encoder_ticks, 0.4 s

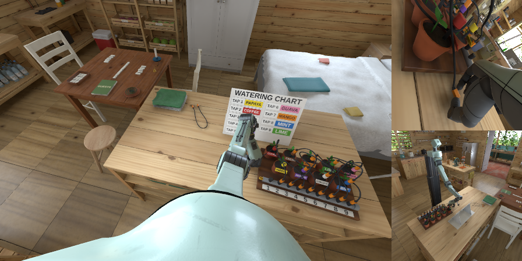R joints 10 41 41 -26 -114 121, 583 -177 826, -16 12 -98, -75 -66 4, 12, tips 22 35 129, 23 78 130, 8 53 89, -14 49 80. Torso joints 700. Base. Camera 103 18 1673, 59 15 -79, 25 -97 0
2161,2518,2509,1754,752,3424,12,22,35,129,23,78,130,8,53,89,-14,49,80,700,0,0,2048

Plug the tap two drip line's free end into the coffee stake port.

2176,2550,2441,1796,766,3502,12,22,34,129,23,78,130,8,53,89,-14,49,80,700,0,0,2048
